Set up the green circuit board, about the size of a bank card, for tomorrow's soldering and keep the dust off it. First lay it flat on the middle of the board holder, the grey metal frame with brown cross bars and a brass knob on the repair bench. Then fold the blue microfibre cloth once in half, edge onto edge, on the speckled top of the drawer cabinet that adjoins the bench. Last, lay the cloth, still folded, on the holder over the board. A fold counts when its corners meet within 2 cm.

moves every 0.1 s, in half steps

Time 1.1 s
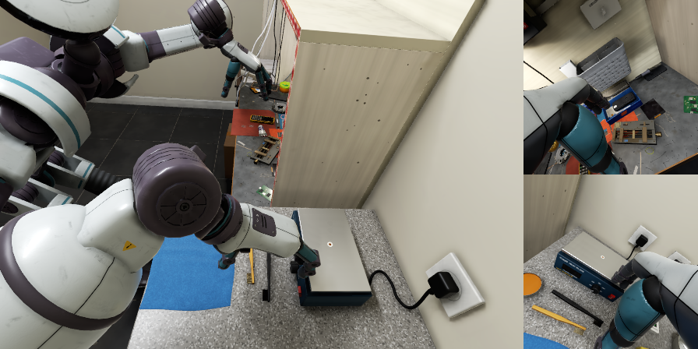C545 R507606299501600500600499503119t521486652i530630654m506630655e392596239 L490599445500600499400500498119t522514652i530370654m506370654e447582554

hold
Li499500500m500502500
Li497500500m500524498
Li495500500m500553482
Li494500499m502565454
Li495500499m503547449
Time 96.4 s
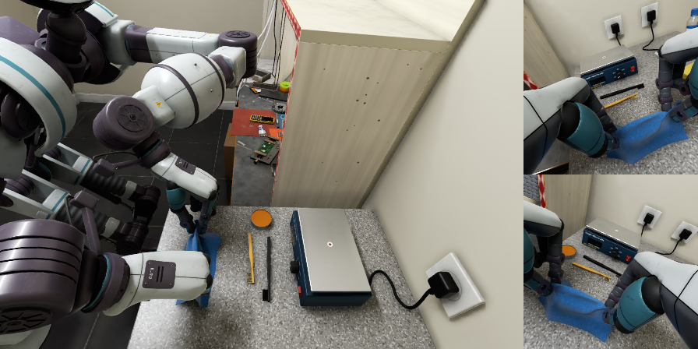C545 R473617293499597523600500507000t521548653i525568654m509555581e364638258 L469618323502596472400500494000t522454654i525434655m509444579e485566443

hold
Li502512496
Li502512496
hold
Lt501488497i502513496
hold
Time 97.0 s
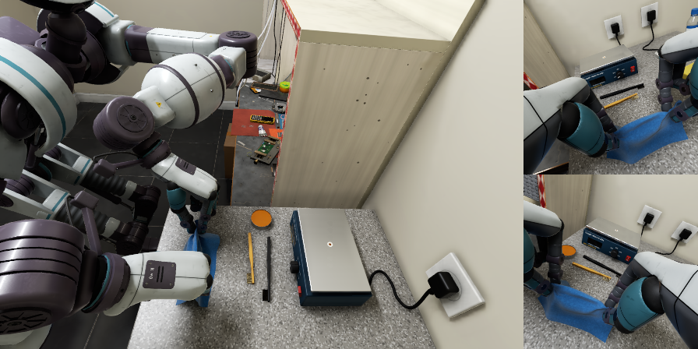C545 R473617293499597523600500507000t521548653i525568654m509555581e364638258 L470618323502596472400500494000t521454654i525435655m509444578e485566443

R500498500500500502500 L500496500500500502500t501488496
R496490498501500506500 L498490500501500506500t501487496i502514496e500482504
R494484499501500508500 L496484500501500508500e498470500
R492480499501500510500 L492480499503500510500t501486496e498466500
R490482499501500512500 L490480499503500512500i502515495e498466502
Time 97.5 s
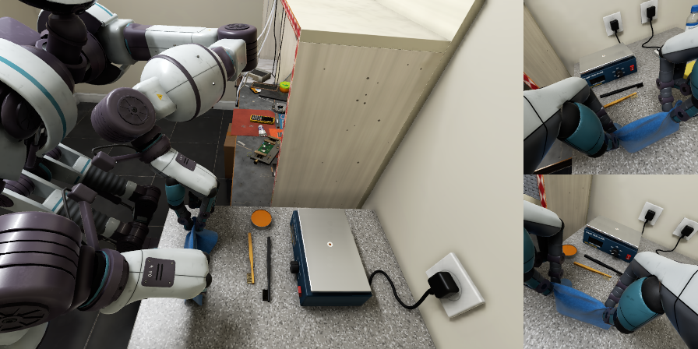C545 R471613293493597523600506507000t521548653i525568654m509555581e366634255 L468614323496596474400494493000t521454654i525434655m509444578e484561444

R488486499503500512500 L490486499501500512500t501486496e496468498
R490488497503500512500 L490488499501500512500e496470500
R490488497502500514500e498464480 L488486497502500514500t502484495i503515495e496472500
R488490499502500514500e495456476 L488488499504500514500e496476500
R486490500502500514500e489458477 L488490497502502514500e496476500
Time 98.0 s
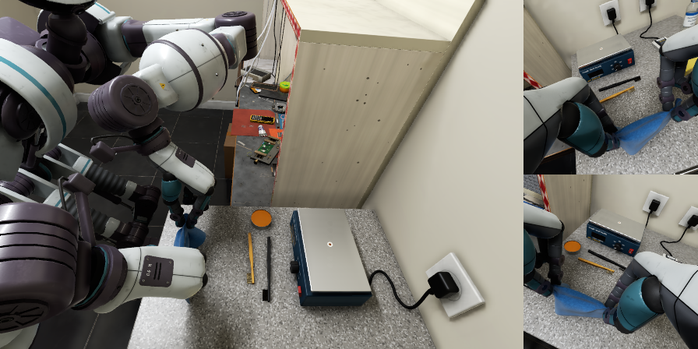C545 R468610293482595525598517507000t521548653i525568654m509555581e367626250 L465611323485596476402483493000t522455654i526435655m509444578e483554444

R488492499503500510500e492468485 L490490497501502510500t501484495e496478500
R494496499501500506500e495482491 L494494501501500506500e498488500
Re500492496
hold
hold
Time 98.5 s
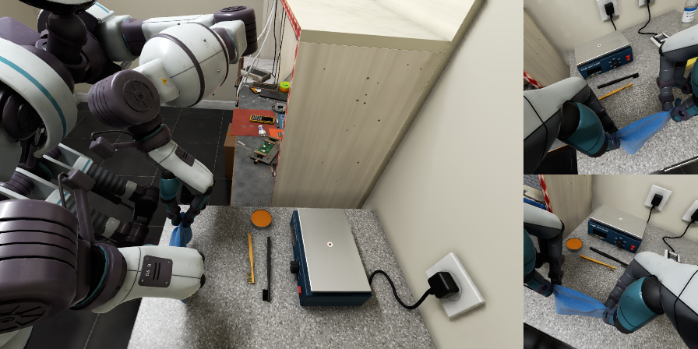C545 R466610292478594526598521507000t521548653i525568654m509555581e366621248 L463610323481595476402479493000t522455654i526436655m509444578e483551444

hold
hold
hold
hold
hold
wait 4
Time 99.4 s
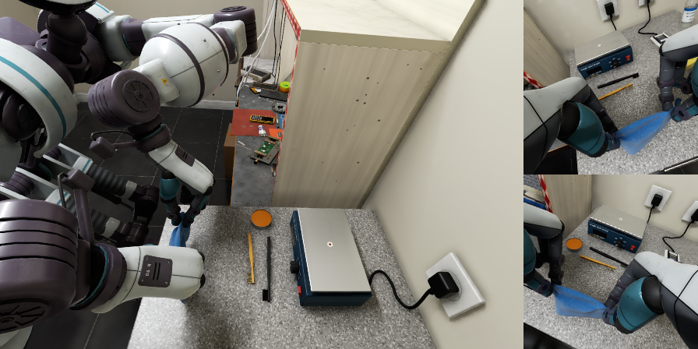C545 R466610292478594526598521507000t521548653i525568654m509555581e366621248 L463610323481595476402479493000t522455654i526436655m509444578e483551444

R516512496 L516512496
R532522494 L531524493
R541528491 L541530491
R541530491t501505499i501495499 L542530493
R535528492t501506498i501494498m500500499 L538526494
